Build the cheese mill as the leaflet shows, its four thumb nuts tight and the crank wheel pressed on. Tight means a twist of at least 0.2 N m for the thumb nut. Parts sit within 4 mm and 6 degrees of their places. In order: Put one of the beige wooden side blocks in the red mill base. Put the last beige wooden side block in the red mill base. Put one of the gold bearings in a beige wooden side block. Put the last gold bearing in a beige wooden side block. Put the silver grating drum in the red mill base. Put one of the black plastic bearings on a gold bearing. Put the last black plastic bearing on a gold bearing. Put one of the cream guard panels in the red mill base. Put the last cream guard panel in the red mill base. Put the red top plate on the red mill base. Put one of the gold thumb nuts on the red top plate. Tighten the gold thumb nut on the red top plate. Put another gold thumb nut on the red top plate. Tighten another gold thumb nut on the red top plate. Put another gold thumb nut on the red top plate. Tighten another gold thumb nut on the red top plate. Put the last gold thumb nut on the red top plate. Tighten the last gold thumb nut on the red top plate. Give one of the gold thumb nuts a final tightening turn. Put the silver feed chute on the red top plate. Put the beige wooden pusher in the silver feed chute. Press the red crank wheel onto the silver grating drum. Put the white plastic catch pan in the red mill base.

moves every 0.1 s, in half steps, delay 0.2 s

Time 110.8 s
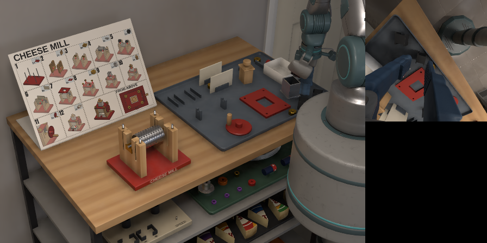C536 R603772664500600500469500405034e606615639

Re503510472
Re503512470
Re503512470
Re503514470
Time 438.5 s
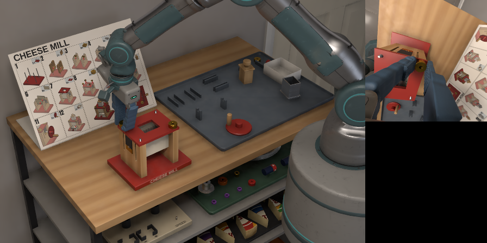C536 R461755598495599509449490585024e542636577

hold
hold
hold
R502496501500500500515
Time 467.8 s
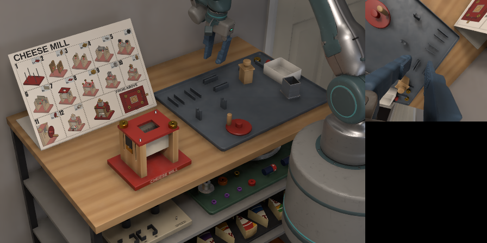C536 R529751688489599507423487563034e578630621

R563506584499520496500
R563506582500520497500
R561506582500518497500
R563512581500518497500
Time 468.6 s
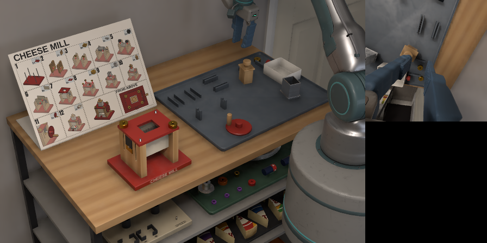C536 R555757723494600506441491581034e587647642

R531528540
R515522517
R502522501
R497532493
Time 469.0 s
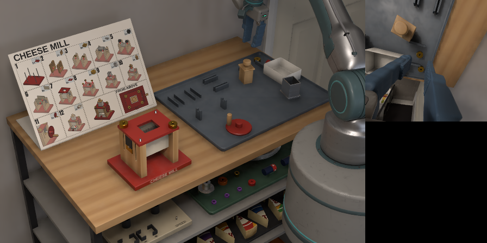C536 R563764735494600506441491581034e590656649

R497542493
R499548497
R499546497
R499536497
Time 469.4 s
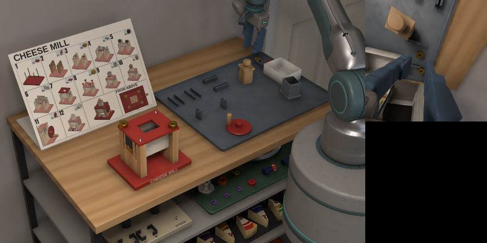C536 R563772735494600507441491580034e589660651

R501524496
R499510497
hold
R499496497
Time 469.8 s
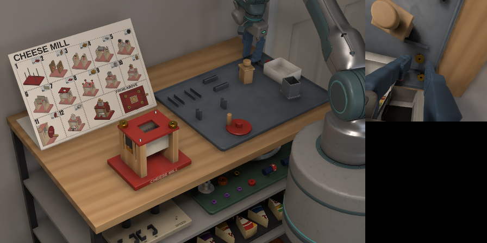C536 R563780735494600507441491580034e589664653

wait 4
R498496496
hold
hold
hold
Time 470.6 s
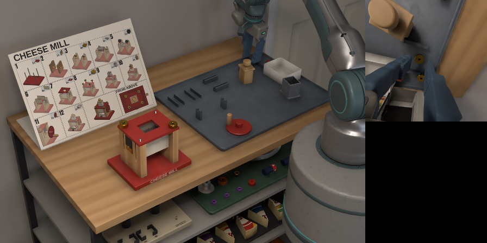C536 R563780735494600507441491580034e589664653

R499498497
R498502496
R499508494
R501510496
R501510496501502498500
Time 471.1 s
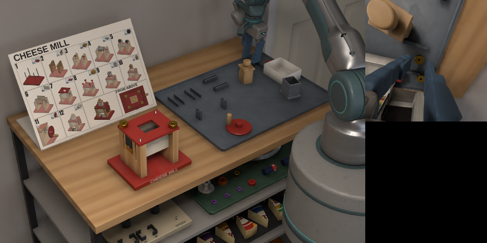C536 R563781735494600507441491580034e589664653

R501508496
R499510494
R501508496
R501508496
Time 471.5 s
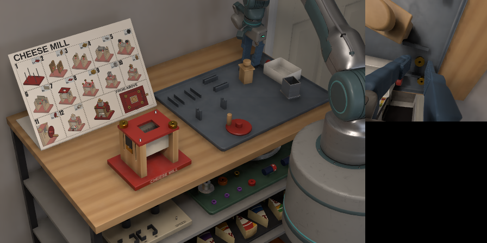C536 R563783734495600507442491581034e588665653

R501506496
R499508497
R499508497
R499508497
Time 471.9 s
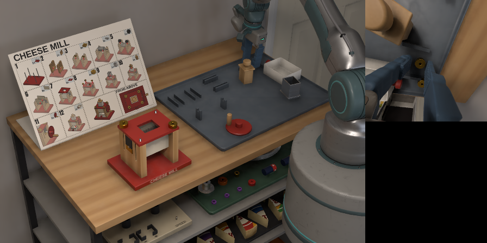C536 R563786734495600507442491581034e588666654

R499508497
R499508497
R499506497
hold
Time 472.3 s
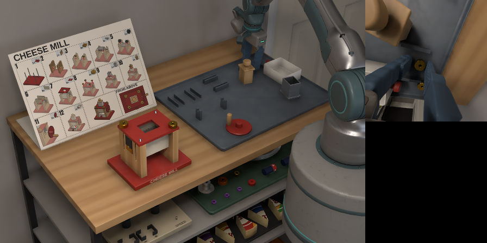C536 R563788734495600507442491581034e588668654

R499498497
R499498497
R499500497
hold
hold
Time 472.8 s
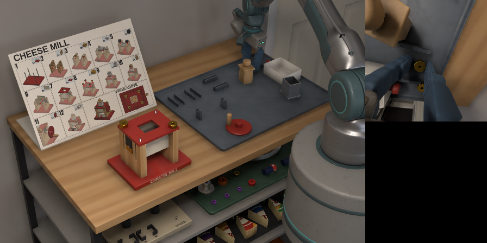C536 R563789734495600507442491581034e588668655

R499498497
hold
R499500497
hold
R499496497
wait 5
R499498497500500500493
hold
hold
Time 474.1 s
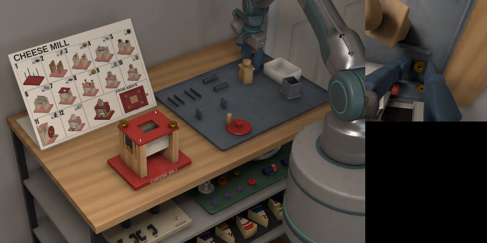C536 R563789734495600507442491581034e588669655

hold
R499496497500500500473
hold
hold
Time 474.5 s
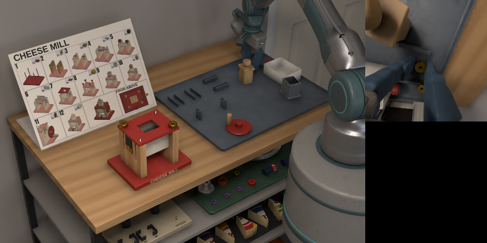C536 R563789734495600507442491581024e588669655

hold
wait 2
R501476498
R501454498
R501440498500498500500
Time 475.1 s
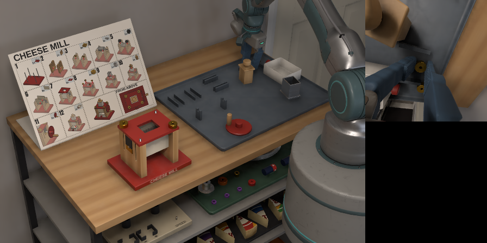C536 R563788734495600507442491581024e588668654

R499442497500496500500
R498444496500494500500
R498444496500490500500
R499444494500488500500
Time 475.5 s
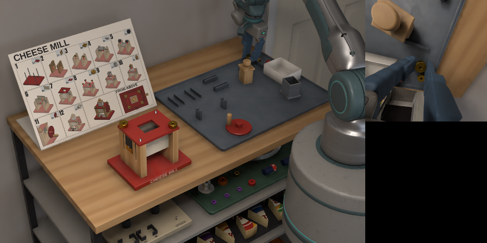C536 R563777734495600507440491579024e589661651

R500446497500486500500
R496462489500484500500
R490476481500480500500
R484482467500472500500
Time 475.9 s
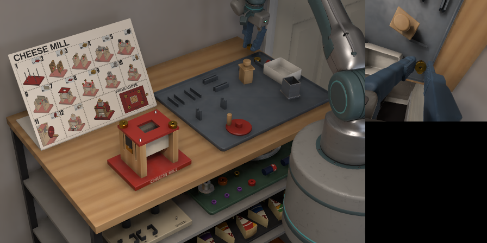C536 R563767734494600507432491573024e590656649

R480478462500464500500
R480478458500460500500
R477480459497460500500
R477480460497460500500
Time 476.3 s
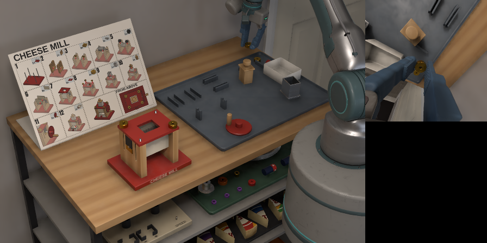C536 R559763727492600506417491555024e589650645

R478478460500460500500
R479476459500460500500
R479476459500460500500
R478478459498460501500
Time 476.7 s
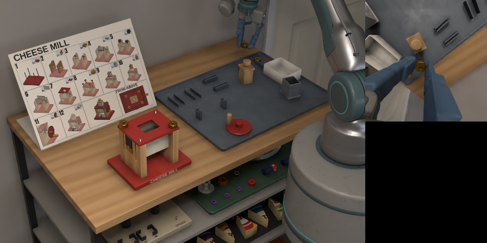C536 R554759719492600503405491528024e587645640

R479480458498460500500
R476482453500460500500
R473484448500458500500
R471486445500458500500
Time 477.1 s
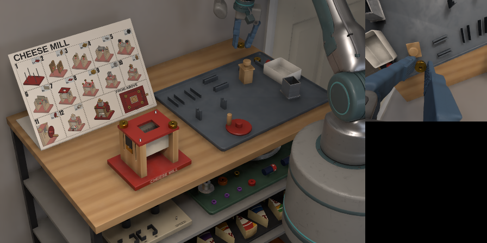C536 R550756711491600500400491499024e586640636

R469486446500460500500
R469488444498460500500
R469488443498460500500
R470490444500460500500
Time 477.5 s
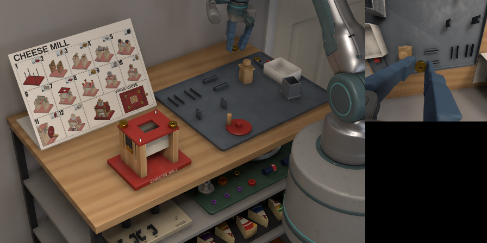C536 R543753700492600498405491470024e583635630

R471488445500460500500
R472488446499460502500
R472488446497460501500
R472488447498460499500
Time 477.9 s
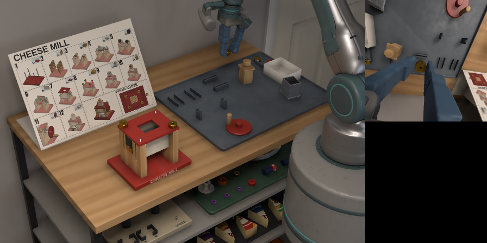C536 R537752688493600496418491444024e580632624

R471488446500460500500
R471488445500460500500
R471488445499460501500
R470488444498458501500
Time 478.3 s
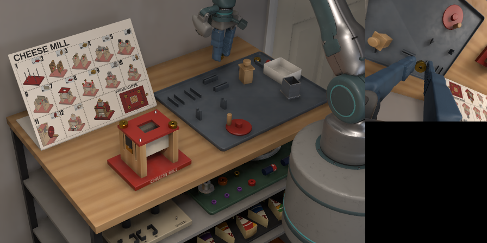C536 R531750678494600494438491422024e578629618

R470486445500460500500
R469488446500460500500
R470490448500460500500
R471488449498460501500
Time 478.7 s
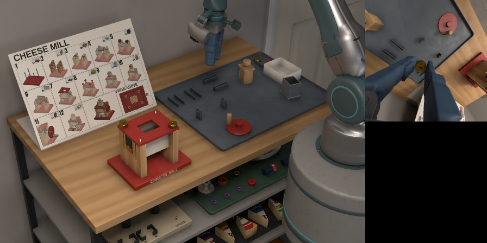C536 R524748666497600492463491407024e575626612

R473486448498460501500
R473490447498460501500
R476494448500460500500
R476494450500460500500
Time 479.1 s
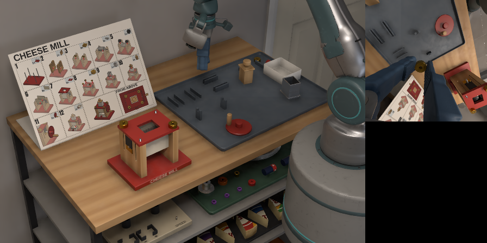C536 R518746656499600491492491401024e572624607

R476494451500458500500
R476494449498458500500
R478494447498460500500
R477494449500460502500
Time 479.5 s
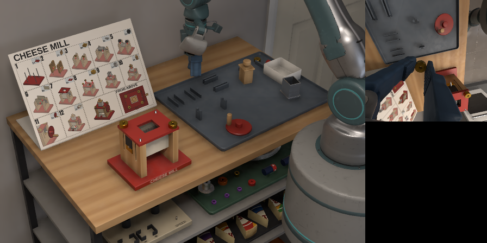C536 R512745645502600491522491403024e569624602

R479494453499462502500
R489496471500476500500
R498496488
hold
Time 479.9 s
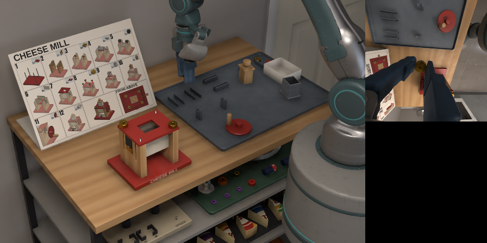C536 R508745636504600492545491411024e567623598

hold
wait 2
R504498502
R505498503
hold
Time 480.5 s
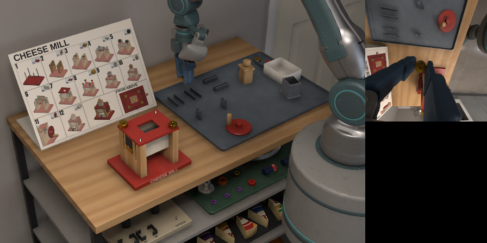C536 R508745636504600492545491411024e567623598

hold
hold
R492496479500484500500
R481494460500468500500
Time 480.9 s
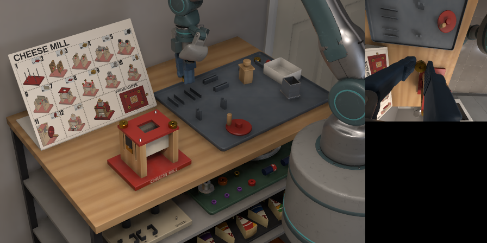C536 R508745637504600492545491411024e567623598

R476494450500460500500
R476494450499458502500
R476494451499458502500
R476492451500460500500
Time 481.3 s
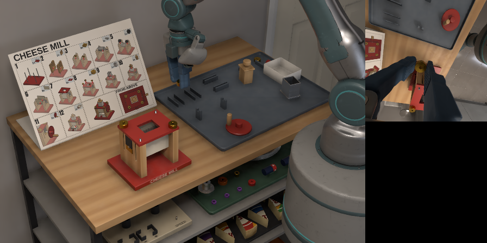C536 R504744628506600493567491426024e565622593

R478492451500460500500
R479494452499460501500
R480494450498460501500
R479496449500460500500
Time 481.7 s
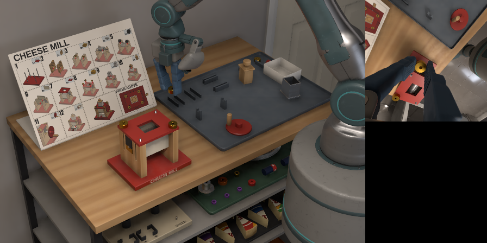C536 R498744618508600495585491449024e562622588

R477496449500460500500
R475498450498460501500
R476498453498460501500
R480500454501460502500
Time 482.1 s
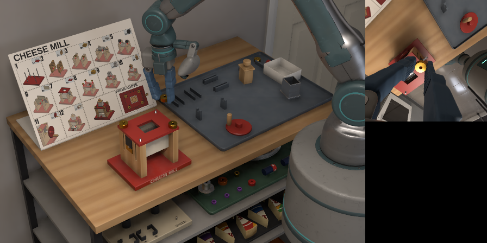C536 R493743607509600498597491476024e560623583

R480500455500460502500
R482500456500460500500
R482502459498460500500
R481504458498460500500
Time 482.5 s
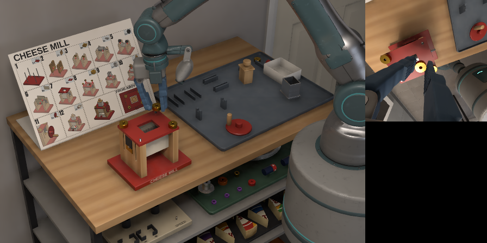C536 R488744598509600501599491505024e557624578

R482504458500460502500
R483504457500460502500
R483504459500460502500
R481506462500460500500
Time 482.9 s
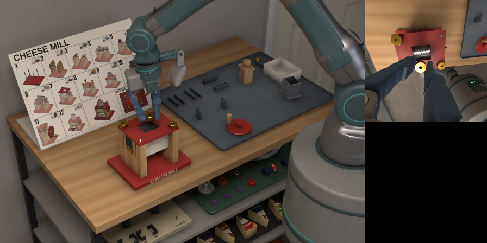C536 R484745589509600503594491533024e554625574

R481514467500460500500
R484522470500460500500
R489522480499468502500
R493518485499476502500
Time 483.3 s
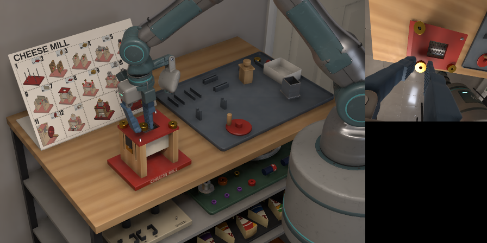C536 R479749582508600505580491559024e550627571

hold
R503500497500496500500
hold
hold
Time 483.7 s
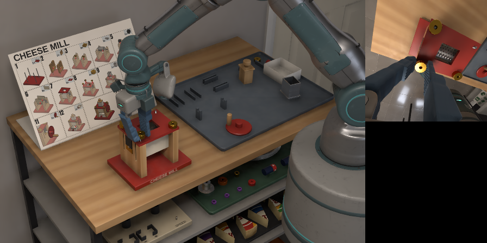C536 R478751580507600506573491568024e549629570

R500500500
R500504500
R500506500
R500504500
hold
R503498500
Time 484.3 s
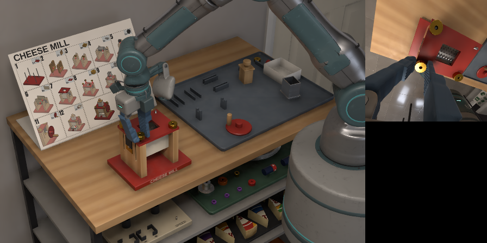C536 R477753580507600506573491568024e548630570

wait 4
R504498498
hold
R503500500
R503500500
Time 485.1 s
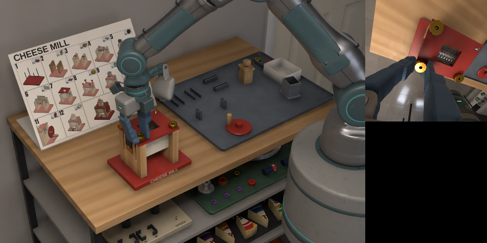C536 R478753580507600506573491568024e548630570

R503500500
R503498500
R503500500
hold
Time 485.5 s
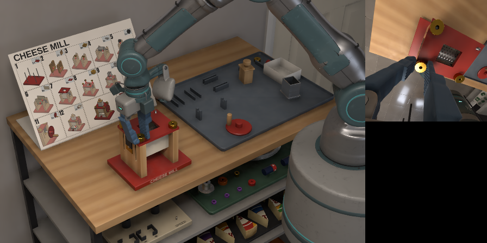C536 R478754580507600506573491568024e547630570

R503500500
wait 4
R503500500502508501500
R504500498502524501500
R505498497500536500500
R505498496500542500500
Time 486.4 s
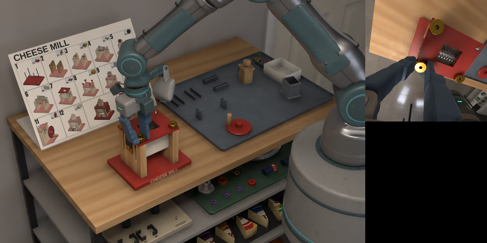C536 R478754580507600506576491565024e547630570

R505500496500542500500
R505498496500542500500
R504498495500542500500
R504498495500542500500
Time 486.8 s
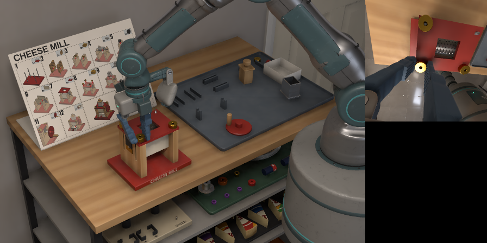C536 R478754579508600504591491540024e547630570

R504500495500540500500
R503498494500540500500
R503498494500542500500
R502500494500542500500
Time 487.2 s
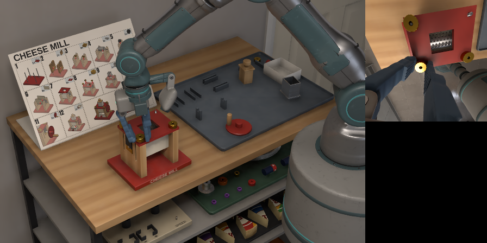C536 R479754578509600501599491512024e547630571

R502498494500540500500
R502498496500540500500
R501500496500540500500
R501498496500540500500
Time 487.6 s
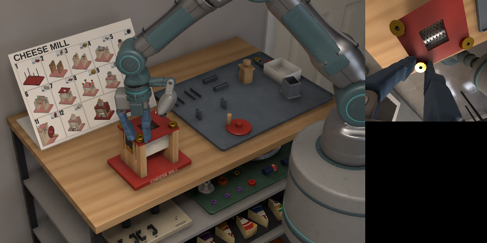C536 R479754577509600498598491482024e547630571

R501498496500542500500
R500498496500542500500
R500500496500540500500
R500498496500540500500
